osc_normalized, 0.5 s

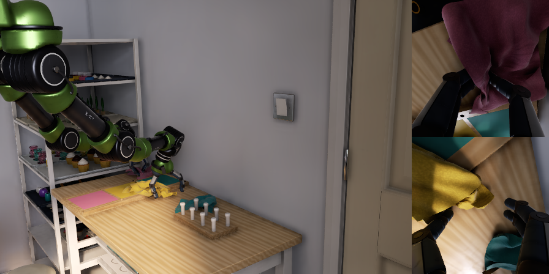R 633 75 808, 25 0 -97, 87 -43 22, 92, tips 0 -58 144, 12 51 147, -12 50 147. L 672 423 798, 0 0 -100, 92 -38 0, 0, tips 0 13 143, 12 2 144, -12 2 145. Base. Camera -204 -1303 1383, 59 78 -21, 80 -60 -3

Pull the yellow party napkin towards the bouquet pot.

[-0.036, 0.009, 0.136, 0.166, 0.057, 0.081, -0.45, 0.000, 0.038, 0.010, 0.000, 0.000, 0.000, 0.000, 0.000, 0.000, 0.000, 0.000, 0.000, 0.000, 0.000, 0.000, 1.00, 0.000, 0.000, 0.000, 0.000, 0.000, 0.000, 0.000, 0.000, 0.000, 0.000, 0.000, 0.000]
